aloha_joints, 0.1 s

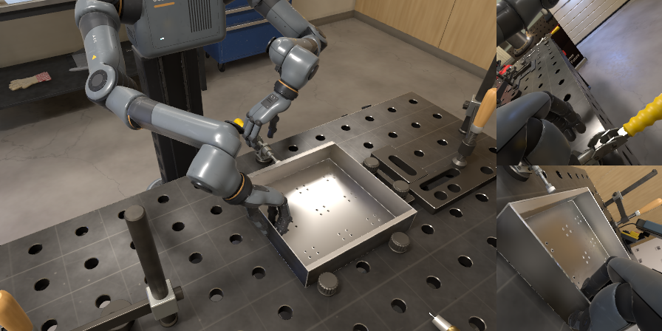R joints 60 25 -38 53 82 -64 -75, 737 -88 39, 31 1 -95, 0 100 1, 0, tips 16 40 123, 24 53 125, 6 54 124, -13 54 121. L joints 31 41 -33 118 75 -80 -32, 479 50 67, 1 0 -100, 0 100 0, 43, tips 17 -17 123, 26 -76 125, 6 -76 125, -15 -76 121. Torso joints 655. Camera 1158 -381 691, -64 37 -67, 50 87 0
[0.539, 0.710, -0.578, 2.054, 1.314, -1.396, -0.554, 0.45, 0.017, -0.017, 0.123, 0.026, -0.076, 0.125, 0.006, -0.076, 0.125, -0.015, -0.076, 0.121, 1.051, 0.444, -0.671, 0.924, 1.424, -1.123, -1.302, 0.00, 0.016, 0.040, 0.123, 0.024, 0.053, 0.125, 0.006, 0.054, 0.124, -0.013, 0.054, 0.121, 0.655]

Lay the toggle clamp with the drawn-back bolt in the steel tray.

[0.517, 0.701, -0.606, 2.023, 1.282, -1.359, -0.591, 0.45, 0.017, -0.017, 0.123, 0.026, -0.076, 0.125, 0.006, -0.076, 0.125, -0.016, -0.076, 0.121, 1.050, 0.446, -0.671, 0.929, 1.421, -1.121, -1.297, 0.00, 0.023, 0.075, 0.104, 0.022, 0.030, 0.113, 0.006, 0.044, 0.119, -0.012, 0.047, 0.119, 0.655]
